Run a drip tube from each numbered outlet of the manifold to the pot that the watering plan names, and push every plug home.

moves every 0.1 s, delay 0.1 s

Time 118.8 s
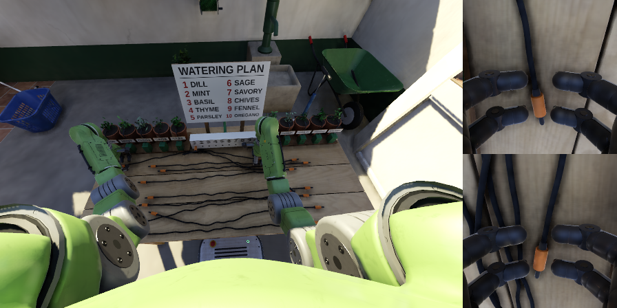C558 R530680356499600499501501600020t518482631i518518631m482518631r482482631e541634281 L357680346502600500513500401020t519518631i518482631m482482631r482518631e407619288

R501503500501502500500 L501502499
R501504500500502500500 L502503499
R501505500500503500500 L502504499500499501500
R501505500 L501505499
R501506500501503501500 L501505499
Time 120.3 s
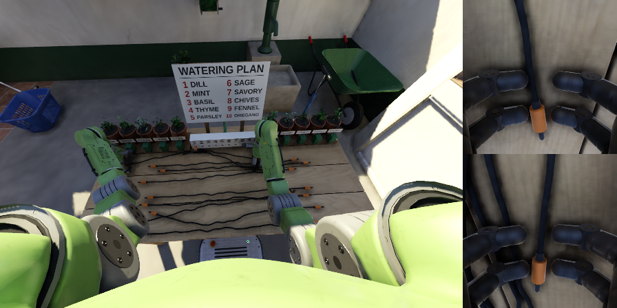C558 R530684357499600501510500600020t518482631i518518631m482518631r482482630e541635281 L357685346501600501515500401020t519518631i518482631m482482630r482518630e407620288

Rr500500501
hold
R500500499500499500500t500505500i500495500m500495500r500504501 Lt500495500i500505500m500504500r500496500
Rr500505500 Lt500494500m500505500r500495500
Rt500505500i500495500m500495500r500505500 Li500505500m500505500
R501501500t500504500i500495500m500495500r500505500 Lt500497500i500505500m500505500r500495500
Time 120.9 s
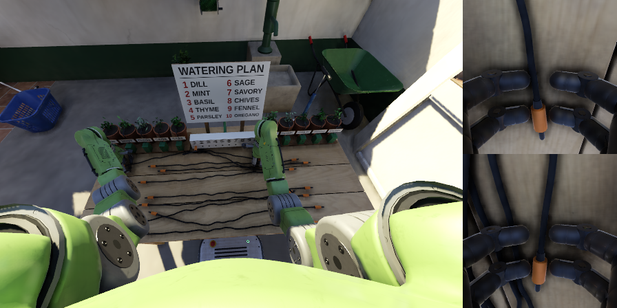C558 R530684357499600500509500600013t518485631i518515631m482515631r482484631e541635281 L357685346501600501515500401013t519514631i518485631m482485631r482516630e407620288

Ri500495500m500495500r500505500 Lt500498500i500505500m500502500r500500501
Rt500503500i500495500m500500499r500501500 Lt500497500i500505500m500499500r500501500
Rt500504500i500495500 Lt500497500i500506500m500499500
Rt500504499i500494499r500500499 Lt500496500i500506500
Rt500504500i500494500 Lt500496500i500506499
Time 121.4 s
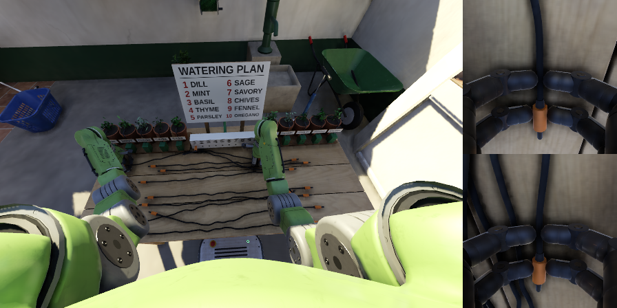C558 R530684357499600500509500600002t518491631i518508631m482513631r482486631e541635281 L357685346501600501515501401003t519510631i518491632m482486631r482515631e407620288

Rt500505499i500494499 L501499499t500495499i500507499
Rt500502498i500495497m500497499r500503499 Lt500494495i500511493m500510495r500490495
Rt500511492i500483488m500484492r500516492 Lt500486489i500522483m500521486r500479487
Rt500518485i500474477m500475482r500526483 Lt500480482i500531472m500529477r500471478
Rt500521482i500470472m500472477r500529478 Lt500480483m500528478r500472479
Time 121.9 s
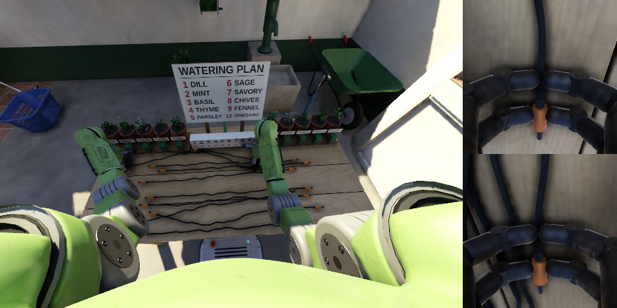C558 R530684357499600500509500600000t518491632i518507632m482511630r482487630e541635281 L357685346502600501515500401000t519508631i518492632m482488630r482512629e407620288

Ri500470473m500473478
Lt499481485i500529475r500474481
Rr500529479
hold
hold
R501490498 L500490498t501481485
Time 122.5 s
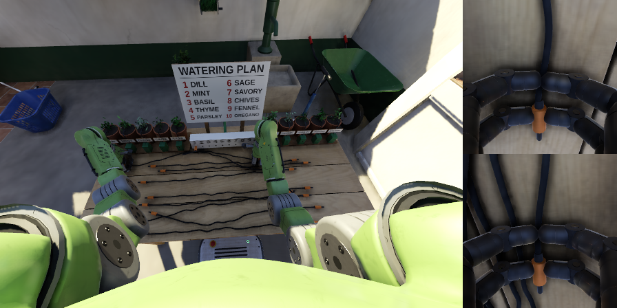C558 R530684357499600500509500600000t518492631i518506631m482511629r482487630e541635281 L357685346502600501515500401000t518508630i518494631m482488629r482511628e407620288

R501480496 L500482496500501501500
R500476494501495500500r500529478 L501479495500505501500
R499480491501489499500 L502483493499509500500
R495482489501486498500t500521483 L502487493499512500500
R491484488501485498500 L502490494499514501500
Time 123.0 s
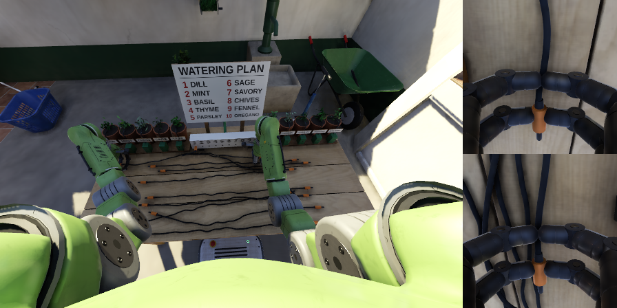C558 R529675353500600502497498600000t518492631i518506631m482511629r482488630e540634279 L357677344501600500504500400000t518508630i518494630m482489629r482511628e408620286

R487486487501484498500 L503492494499515501500
R485488486501484498500m500472478 L503492494499515500500
R482491485501484498500 L503492494499515500500
R481493485501484498500 L503493495499514501500
R481495486501484498500 L504495495498514501500
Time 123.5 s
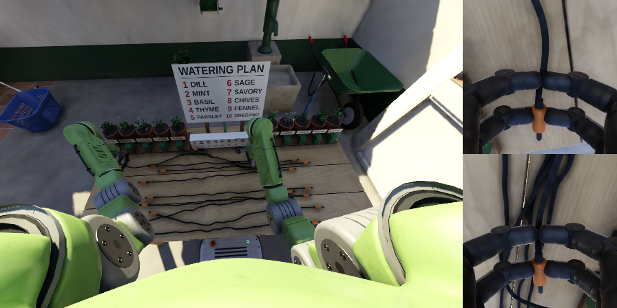C558 R522669347503600505471496596000t518492631i518506631m482511630r482488630e539632274 L358674341500600499480499402000t518508630i518494630m482489629r482511628e409620285

R480496487501484498500 L505495495498515501500
R480498488501484499500 L504495496499515501500
R480499488502484501500 L504497497499514500500
R479499488502484502500 L503497498499514500500
R477499488502484503500 L504498497499515501500
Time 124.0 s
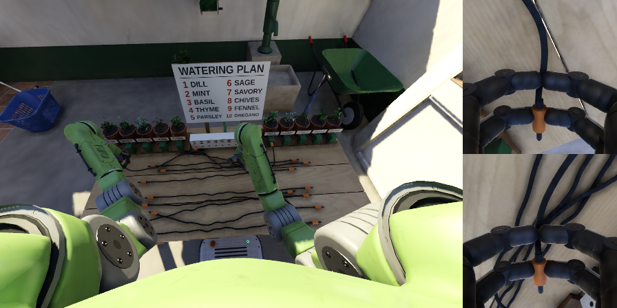C558 R510668341502600509443494582000t518492631i518506631m482511630r482488630e537633269 L360672340498600497454496412000t519508630i518494631m482489629r482511628e411620284

R475500488502484503500 L503498498499515501500
R473500488503484503500 L503498498499515501500
R472499488503484503500 L503499499499514501500
R471498489502484503500 L503500499499514501500
R472498490502484503500 L503499500499514502500
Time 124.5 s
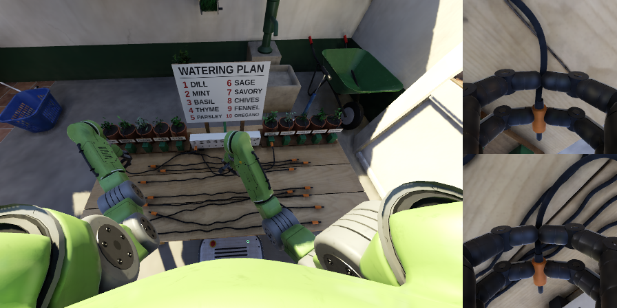C558 R495668335495599513422488562000t518492631i518506631m482511630r482488630e535634266 L361672339495600496432494427000t519508630i518494631m482489629r482511628e413620283

R472499490503484503500 L503499500499515502500
R472500492503484502500 L504499501499515501500
R472500494503484503500 L504499500499515501500
R473500496501484504500 L503500501499514501500
R474500499500484504500 L503500501499514502500
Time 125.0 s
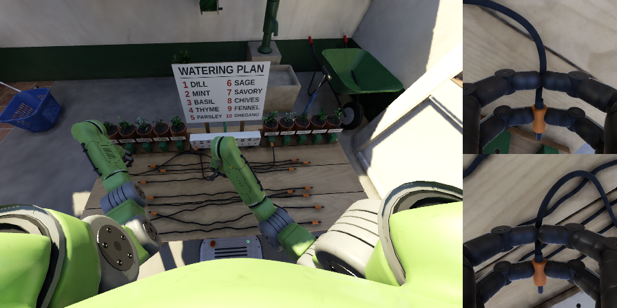C558 R481668332488598515410483539000t518492631i518506631m482510630r482488630e533635266 L362672340492600496417491445000t519508630i518494631m482489629r482511628e415621283

R473502504499484505500 L503499502499515502500
R473504508499485505500 L503499502499515501500
R474505513499485505500 L502499502500515501500
R475505516498484506500 L502500503500514501500
R478506521497485506500 L501500504499514501500
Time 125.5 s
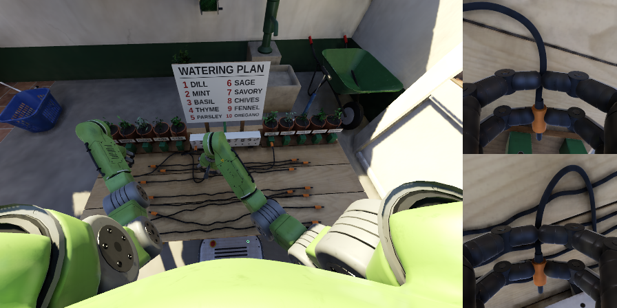C558 R467670336477597508404476514000t518492631i518506631m482510630r482488630e527634272 L363672341489599497406489469000t519508630i518494631m482489629r482511628e416621283

R481506525497486505500 L500501507498514501500
R486504530496489504500 L498502509498513501500
R489503531496492503500 L497502511498511501500
R494501528497495501500 L497502510498509501500
R497501520498497501500 L498501507499507501500
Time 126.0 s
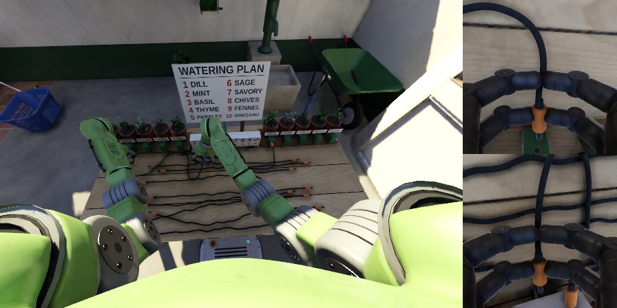C558 R458673350471596494405471495000t518492631i518506631m482510630r482488630e518625290 L361674346487599496401486492000t519508630i518494631m482489629r482511628e415619286

R500500511499499501500 L500500502
hold
hold
L501498499
hold
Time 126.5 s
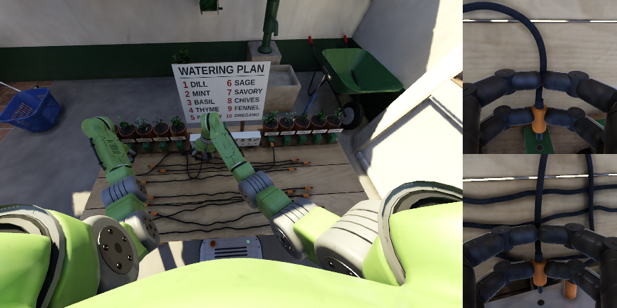C558 R457673354470595493405470495000t518492631i518506631m482510630r482488630e517623294 L361674347486599496401486495000t519508630i518494631m482489629r482511628e415618287

R500499500
R500499501 L501500500
R501499502501500499500 L501500501
R501499503 L501499502499500500500
R501499504502500500500 L500499504
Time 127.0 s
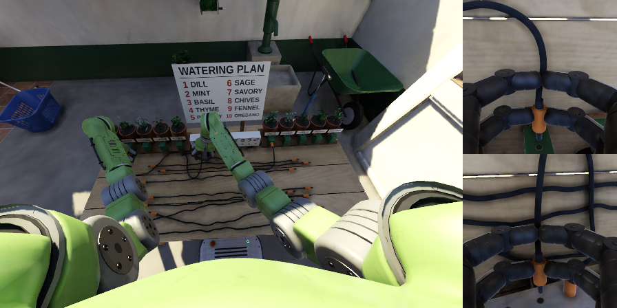C558 R457673354471596494405471495000t518492631i518506631m482510630r482488630e517623294 L361674348486599496401486495000t519508630i518494631m482489629r482511628e415618287

R501500504502501500500 L500500504
R501500504 L500499505500500500500
R501499504 L501499504
R501499505 L501498504
R501499504 L501498504
